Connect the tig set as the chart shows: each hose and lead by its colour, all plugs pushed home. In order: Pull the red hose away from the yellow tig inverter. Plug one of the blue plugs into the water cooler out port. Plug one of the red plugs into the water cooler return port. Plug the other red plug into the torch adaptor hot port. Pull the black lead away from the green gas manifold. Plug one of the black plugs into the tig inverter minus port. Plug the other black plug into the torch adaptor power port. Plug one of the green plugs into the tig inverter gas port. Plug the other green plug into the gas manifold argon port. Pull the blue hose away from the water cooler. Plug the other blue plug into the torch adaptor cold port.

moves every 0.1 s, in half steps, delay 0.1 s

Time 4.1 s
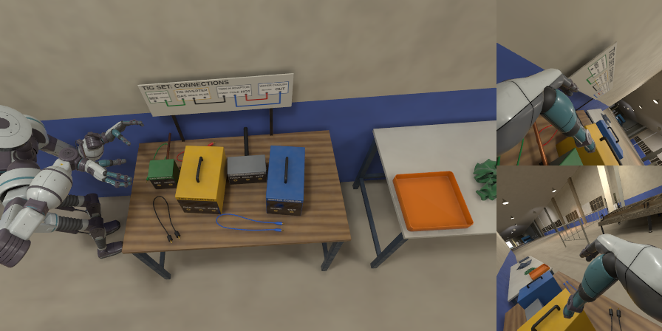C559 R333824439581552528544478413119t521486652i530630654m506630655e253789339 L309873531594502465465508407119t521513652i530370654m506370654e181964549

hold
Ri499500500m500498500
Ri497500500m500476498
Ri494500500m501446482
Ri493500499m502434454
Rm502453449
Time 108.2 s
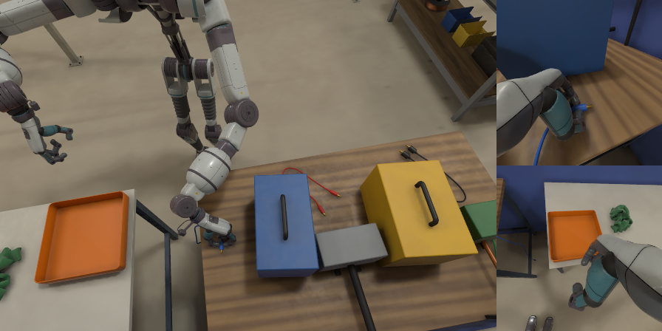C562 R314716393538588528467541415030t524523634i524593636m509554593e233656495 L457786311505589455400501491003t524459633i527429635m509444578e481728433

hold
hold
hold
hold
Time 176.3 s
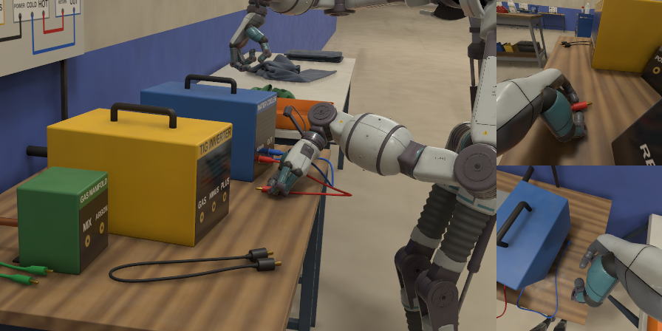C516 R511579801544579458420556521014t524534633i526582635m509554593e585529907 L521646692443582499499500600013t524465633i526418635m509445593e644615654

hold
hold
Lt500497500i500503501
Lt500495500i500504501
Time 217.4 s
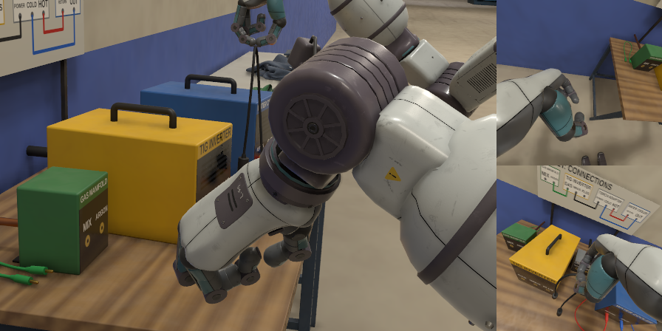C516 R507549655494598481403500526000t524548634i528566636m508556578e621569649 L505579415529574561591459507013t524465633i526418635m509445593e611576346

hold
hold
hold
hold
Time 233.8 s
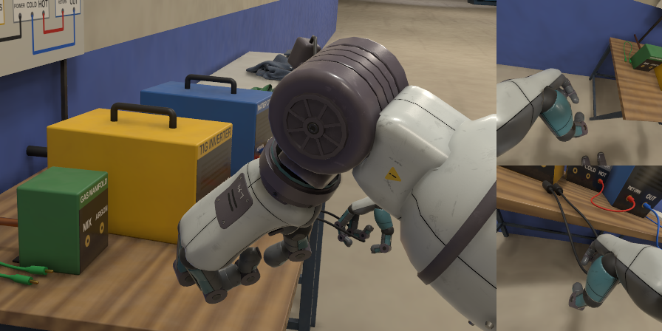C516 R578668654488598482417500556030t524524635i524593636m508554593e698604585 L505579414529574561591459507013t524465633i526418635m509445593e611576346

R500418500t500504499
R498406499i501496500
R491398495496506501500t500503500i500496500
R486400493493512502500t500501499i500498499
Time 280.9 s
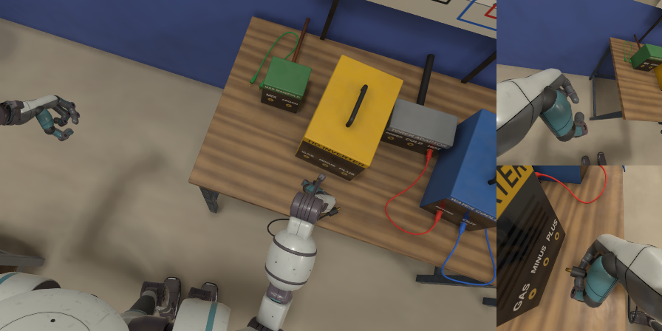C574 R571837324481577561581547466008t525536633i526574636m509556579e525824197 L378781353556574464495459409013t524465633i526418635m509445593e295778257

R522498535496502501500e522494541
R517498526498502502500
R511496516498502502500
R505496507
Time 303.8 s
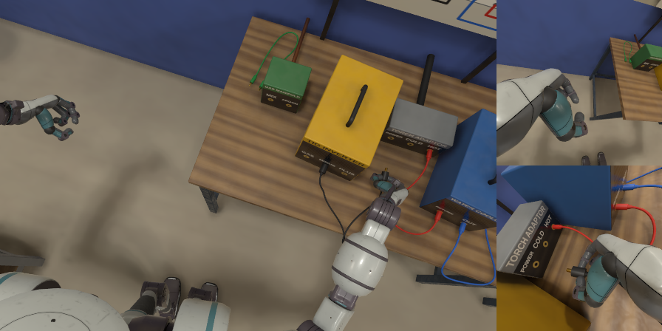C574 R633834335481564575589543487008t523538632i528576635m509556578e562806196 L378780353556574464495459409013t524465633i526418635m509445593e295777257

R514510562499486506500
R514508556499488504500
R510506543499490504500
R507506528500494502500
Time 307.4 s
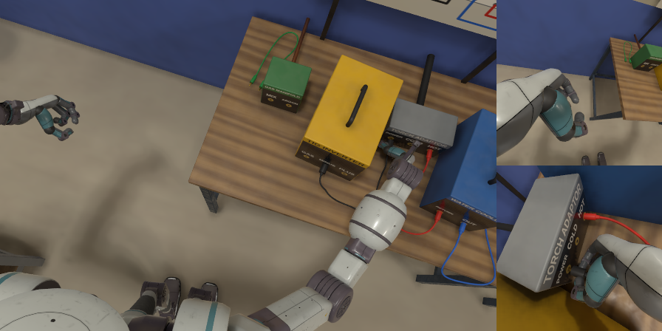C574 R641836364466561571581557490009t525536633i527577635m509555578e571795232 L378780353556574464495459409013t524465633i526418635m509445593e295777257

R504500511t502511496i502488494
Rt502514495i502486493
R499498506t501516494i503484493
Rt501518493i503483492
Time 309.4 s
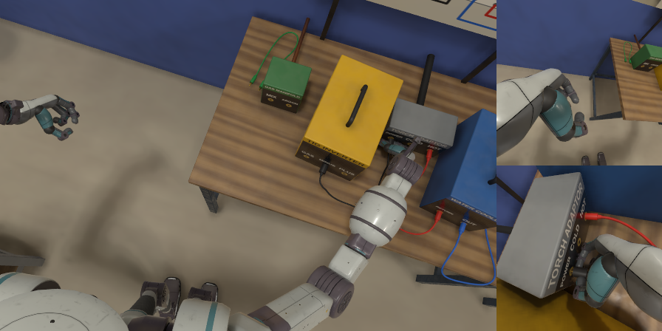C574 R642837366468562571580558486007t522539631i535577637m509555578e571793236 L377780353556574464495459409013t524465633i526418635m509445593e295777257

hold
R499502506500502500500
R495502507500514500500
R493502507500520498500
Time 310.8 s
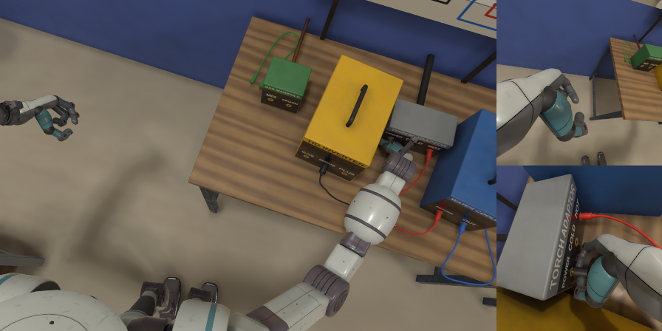C574 R641837367476562574578558477006t520539630i535576636m509556578e569795237 L377780353556574464495459409013t524465633i526418635m509445593e295777257

R504500521
hold
hold
R503496517
R501494516
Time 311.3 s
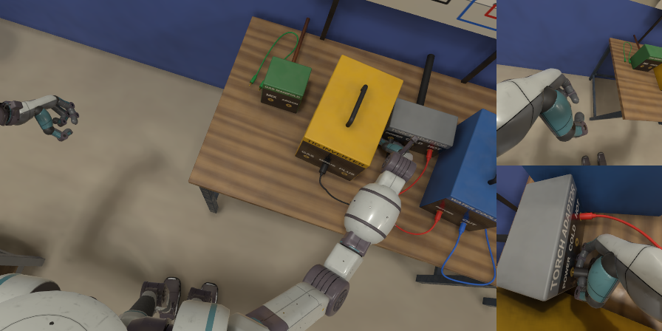C574 R642837367476562574578558477006t519539630i535576636m509556578e569795237 L377780353556574464495460409013t524465633i526418635m509445593e295777257

R499496516
R497498518
R497500518
R497504518
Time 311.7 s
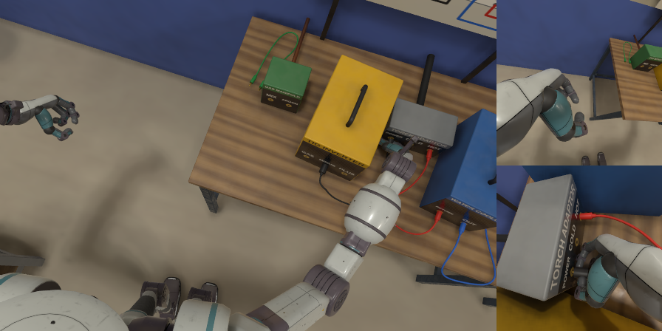C574 R642837367476562574578558477006t519539630i535576636m509556578e569795237 L378780353556574464495459409013t524465633i526418635m509445593e295777257

R501504516
R503504515
R505502515
R505498515
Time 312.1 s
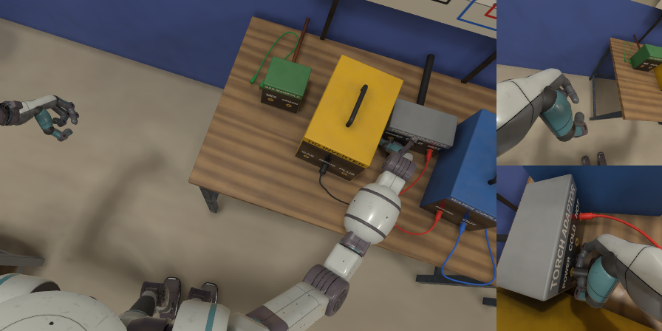C574 R642837367476562574578558477006t519539630i535576636m509556578e569795237 L377780353556574464495459409013t524465633i526418635m509445593e295777257

R503496515
R501494516
R501496516
R501500516
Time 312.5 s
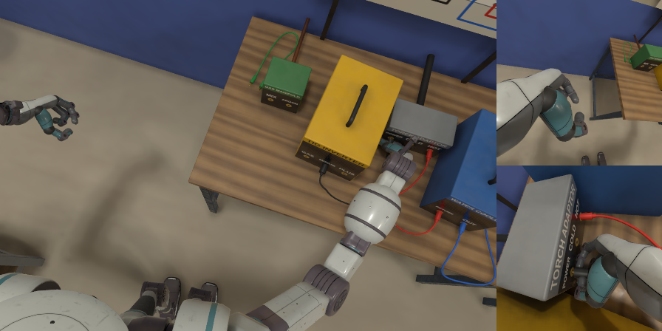C574 R642837367476563574578558477006t519539630i535576636m509556578e569795237 L378780353556574464495459409013t524465633i526418635m509445593e295777257

hold
hold
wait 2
R500500512
R498500508
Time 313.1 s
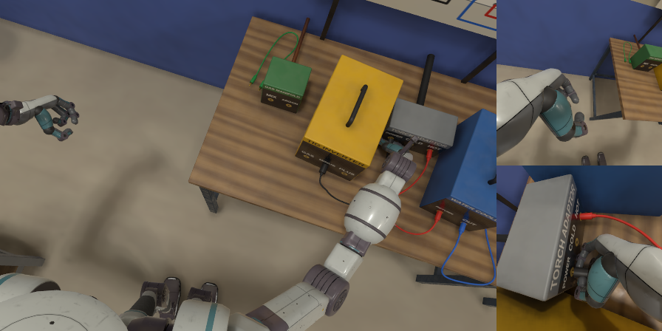C574 R642837367476562574578558477006t519539630i535576636m509556578e569795237 L377780353556574464495459409013t524465633i526418635m509445593e295777257

R497500504
R496500501
hold
R495500503
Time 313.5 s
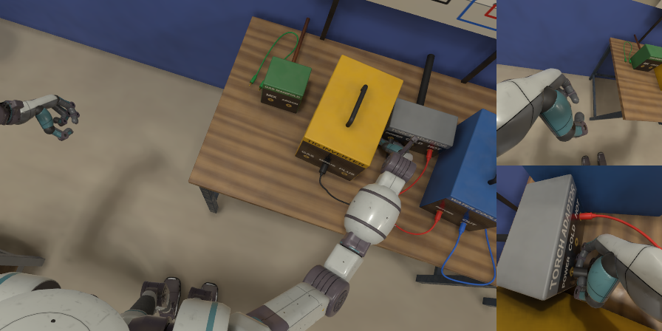C574 R641837367476563574578558477006t520539631i535576637m509555578e569795236 L378780353556574463495459409013t524465633i526418635m509445593e295777257

hold
hold
R500500500500500500500
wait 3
R500500500500500500500
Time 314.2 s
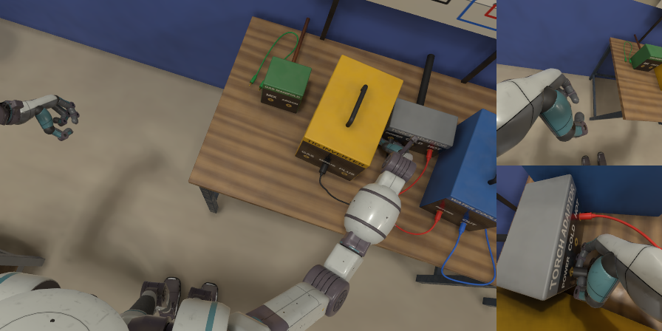C574 R641837366476563574578558476006t520539631i535576637m509555578e569795236 L377780353556574463495459409013t524465633i526418635m509445593e295777257

hold
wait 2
Rt506518493i495480488m500500501
Rt505512497i494487492m500499504
Rt504500501i492500497m500498509
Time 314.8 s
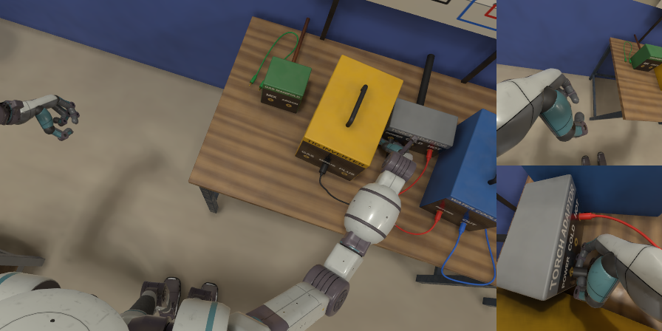C574 R641837366476563574578557476006t521539631i535576637m509555579e569795236 L377780353556574463495459409013t524465633i526418635m509445593e295777257

Rt504492503i493508499m500500508
Rt504491502i496509499m500500509
Rt502492502i497509500m500501508
Rt500498500i498503500m500501507
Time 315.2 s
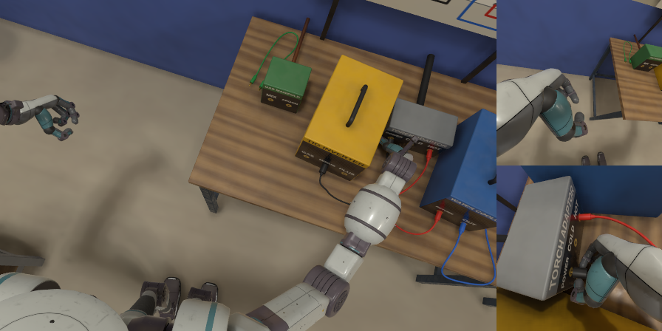C574 R642837366476563574578557476018t524531634i526585635m509553586e569795236 L377780353556574463495459409013t524465633i526418635m509445593e295777257

Rm499501507
Ri500499500m499502508
Ri500499500m499502509
Rm500503509
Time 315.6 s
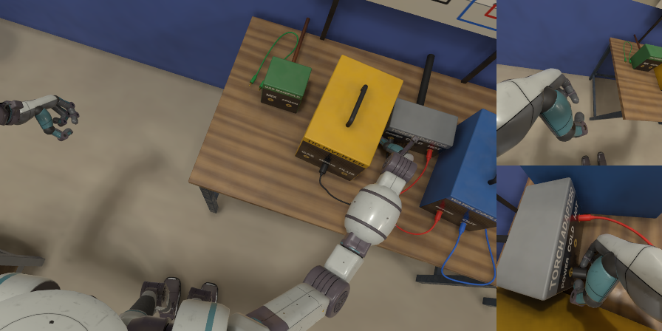C574 R642836366476563574578557476019t524530633i525586635m508553590e569795236 L377780353556574464495459409013t524465633i526418635m509445593e295777257

Rm500503509
hold
Rm499503507
R499512506500498502500
R495512505495494503500
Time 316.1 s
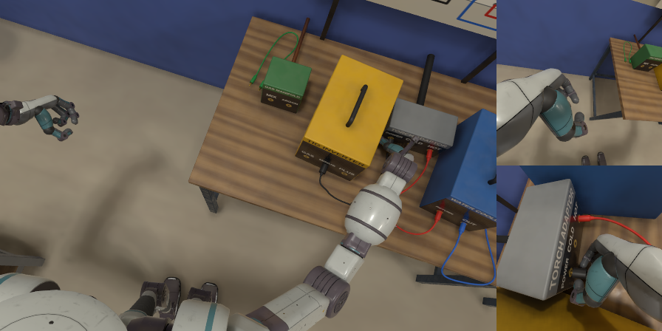C574 R642836365476563574578557476019t524531633i525586635m508553593e569795236 L377780353556574464495459409013t524465633i526418635m509445593e295777257

R493510503493492505500m500503506
R493510505495494503500
hold
Rm500502504
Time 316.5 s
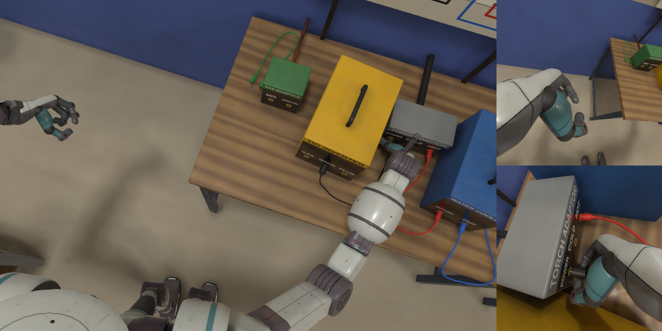C574 R641836365472566570578558477019t524531633i525586635m508555594e571793237 L378780353556574464495459409013t524465633i526418635m509445593e295777257

hold
Rt500503500i500497500m499500500
Rt500505500i501495500m500499499
Ri501495500m500499499
Ri501495500
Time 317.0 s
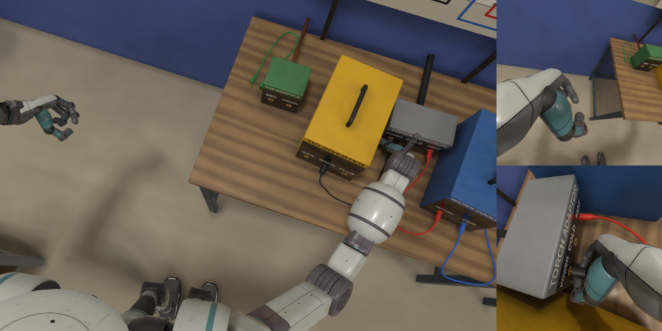C574 R641836365472566570578558477014t524534633i526582635m508554592e571793237 L378780353556574464495459409013t524465633i526418635m509445593e295777257

Ri500495500
Rt500502500i499500500
Rt500502500i500501500
Rt500503500
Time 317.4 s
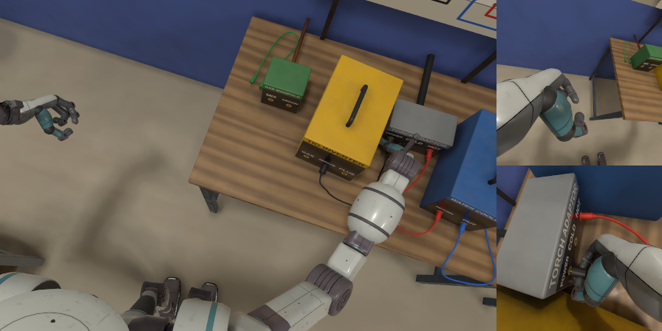C574 R641837365472566570578558477010t524536634i526580636m509554592e571793237 L378780353556574464495459409013t524465633i526418635m509445593e295777257

Rt500503500
Rt500499499i500499499
Rt501505497i501492497m500500499
Rt502513493i503485493m500500496
Rt502519491i504480490
Rt502519492m500500496
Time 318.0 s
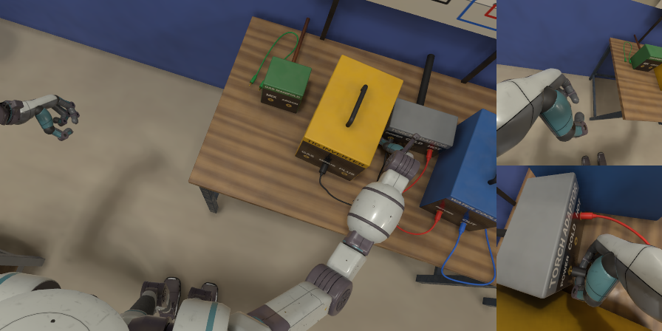C574 R641837365472566570578558477007t525539632i526578635m509554590e571793237 L378780353556574464495459409013t524465633i526418635m509445593e295777257

Rm500500496
Rm500500496
Rm500500496
hold
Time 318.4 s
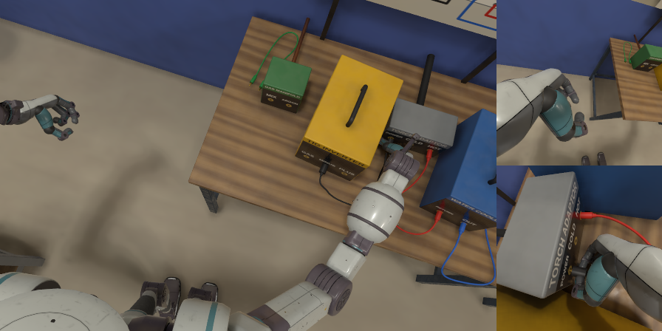C574 R641837365472566570578558477006t525540632i527578634m508555585e570794237 L378780353556574464495459409013t524465633i526418635m509445593e295777257

Rm500500496
hold
R500500502
R500498502m500501498
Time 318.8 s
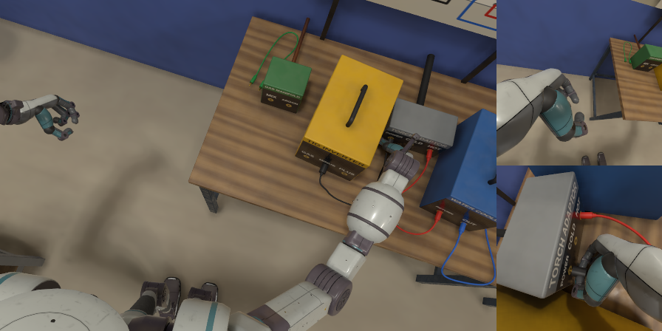C574 R641837365472566570578558477006t525540632i527578634m509555580e570794237 L378780353556574464495459409013t524465633i526418635m509445593e295777257

hold
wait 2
R501498506
R500498508
R502498511
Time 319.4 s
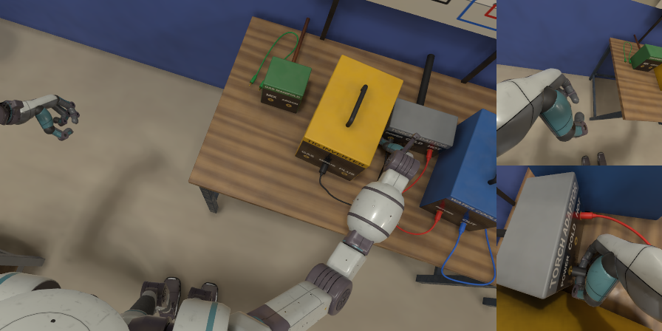C574 R641837365472566570578558477007t524540632i527578634m509556578e570793237 L378780353556574464495459409013t524465633i526418635m509445593e295777257

R503498515
R503500517
R504500519
R506498522
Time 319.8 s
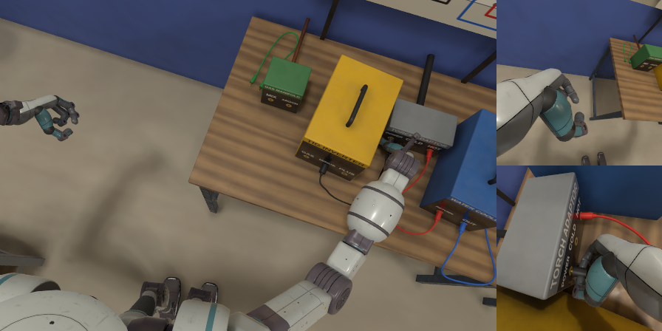C574 R641837366472566570578558476006t523540632i527578634m509556578e570793238 L377780353556574464495459409013t524465633i526418635m509445593e295777257

hold
R504500519
hold
R501504504500500500500 L501502504
hold
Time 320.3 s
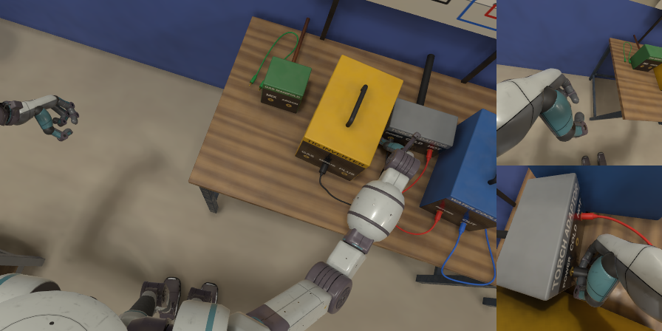C574 R641837366473565570578558476006t521540631i527578634m509556578e570793239 L377780353556574464495460409013t524465633i526418635m509445593e295777257

R501504506
hold
hold
hold
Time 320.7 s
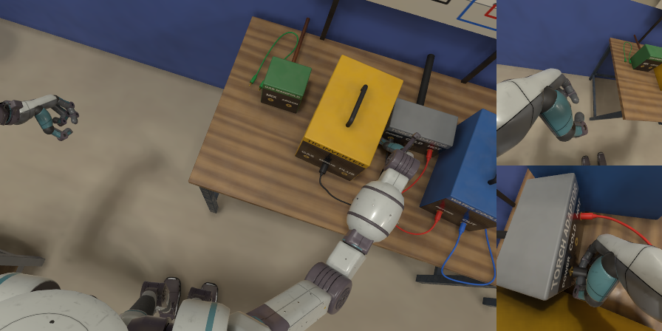C574 R641837366473565571578558476006t522540631i527578634m509556578e570793238 L377780353556574464495459409013t524465633i526418635m509445593e295777257

R500502508
R500500508
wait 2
R502500509
R504500513
R503500515
R505500517
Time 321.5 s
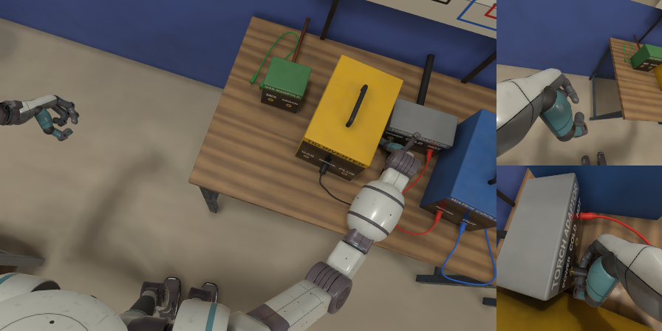C574 R641837366473566570578558476006t522540631i527578634m509556578e570793239 L377780353556574464495459409013t524465633i526418635m509445593e295777257

R506500520
R506500522
R502504502500500500500
R502502502
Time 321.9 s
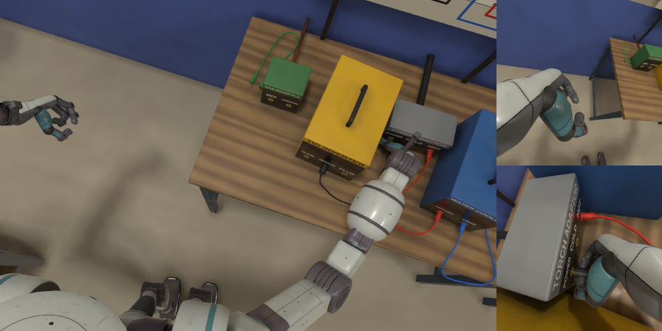C574 R641837366473565571577558476006t520540631i527578634m509556578e570793239 L377780353556574464495459409013t524465633i526418635m509445593e295777257

hold
hold
R500502508
hold
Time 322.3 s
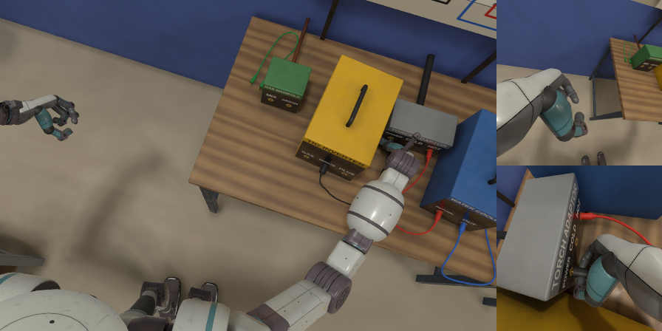C574 R641837366473566571577558475006t522540631i527577634m509556578e570793239 L377780353556574464495459409013t524465633i526418635m509445593e295777257

R500502508500498500500
R502498511
R502496513
R503496515
R503496517
R501498516
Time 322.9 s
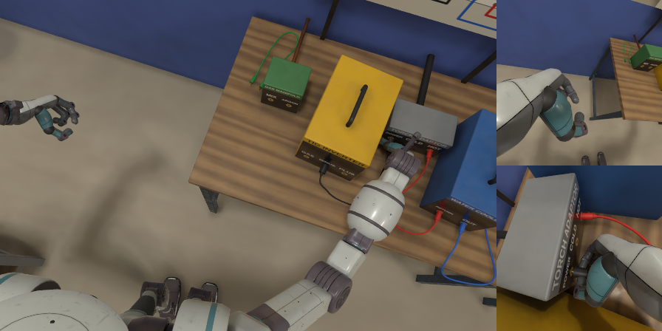C574 R641837366473566570577558475006t521540631i527578634m509556578e570793239 L378780353556574464495459409013t524465633i526418635m509445593e295777257

R499500516
R501502516
R501506515
R503506515
R507504514
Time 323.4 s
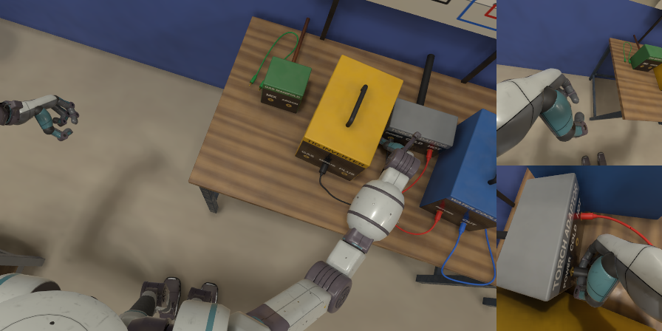C574 R641837366473565571577559475006t521540631i527578634m509556578e570793239 L377780353556574464495459409013t524465633i526418635m509445593e295777257

R507502514
R507500514
R505496515
R503494517
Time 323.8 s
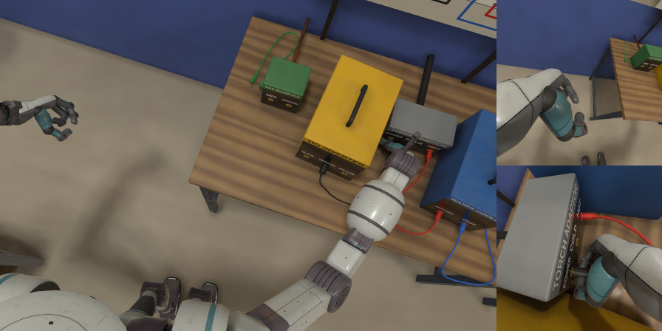C574 R641837366473565570577559475006t520540631i527577634m509556578e570793240 L377780353556574464495459409013t524465633i526418635m509445593e295777257

R503498517
R503500515
hold
R503502515
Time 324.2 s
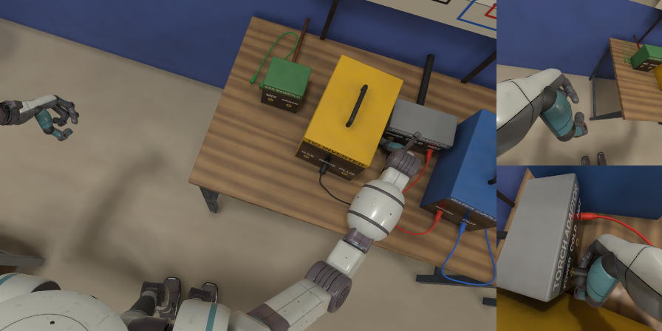C574 R641837366473565571577559475006t520540631i527577634m509556578e570793239 L377780353556574464495459409013t524465633i526418635m509445593e295777257

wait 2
R501498515492502500500
R501496516485506503500
R501496516485506505500
R499496516487504504500
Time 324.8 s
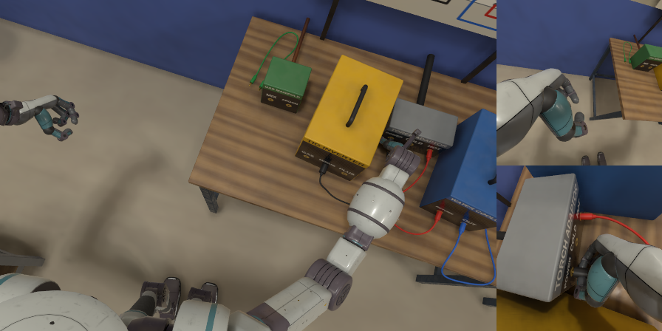C574 R641836367474569568576558470006t520540631i527577634m509556578e570792242 L377780353556574464495459409013t524465633i526418635m509445593e295777257

R499496514489504502500
R500496512493502503500
R502498513
R501498515
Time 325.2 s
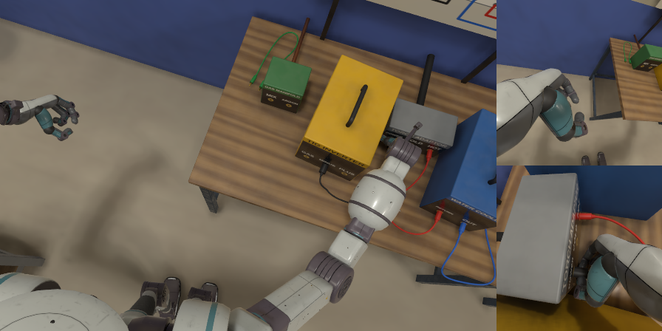C574 R641836367475573564573558464006t521540631i527578634m509556578e571789246 L378780353556574464495459409013t524465633i526418635m509445593e295777257

hold
hold
hold
R498498508
R499498504
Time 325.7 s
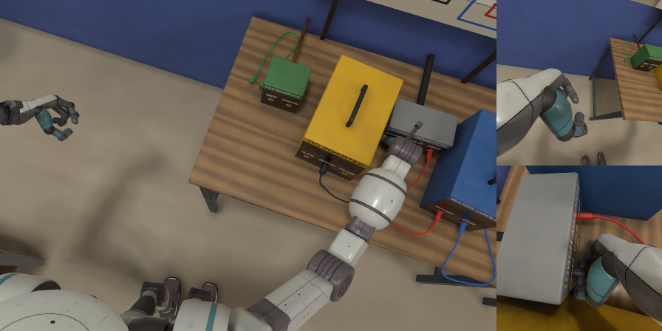C574 R642836368474573564573558464006t520540631i527578634m509556578e571788247 L378780353556574464495459409013t524465633i526418635m509445593e295777257

R498498502
R496498499
hold
hold
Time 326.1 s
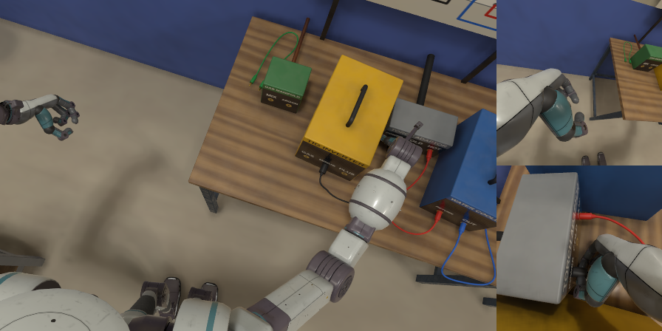C574 R641836367474573564573558464006t521540631i528578634m509556578e571789246 L378780353556574464495459409013t524465633i526418635m509445593e295777257

R498498500
hold
hold
R500500500
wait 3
Rt502511496i501488495
Rt500502499i500498499
Rt500499500i501500500
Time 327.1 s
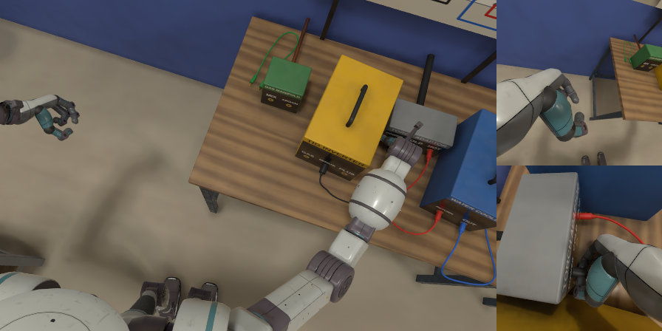C574 R641836367474573563573558464007t521540632i527578635m509556578e571789246 L378780353556574463495459409013t524465633i526418635m509445593e295777257

Ri500501500
Rt501500500
Rt500499500i499501500
Rt500496500i500503499
Rt501492502i499506499m500499506
